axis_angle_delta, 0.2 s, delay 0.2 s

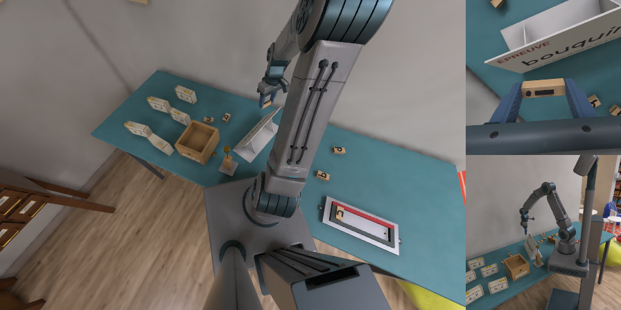R 499 -138 198, 1 0 -100, -37 93 0, 55. Base. Head -12 63. Camera -15 137 746, 44 -9 -89, -21 -98 0

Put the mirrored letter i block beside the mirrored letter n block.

position: -9.9 -6.9 -0.1; rotation: 0.03 0.05 1.00 6.6; gripper: 4.5
base: 0.0 0.0 0.0
head: 0.1 -0.1
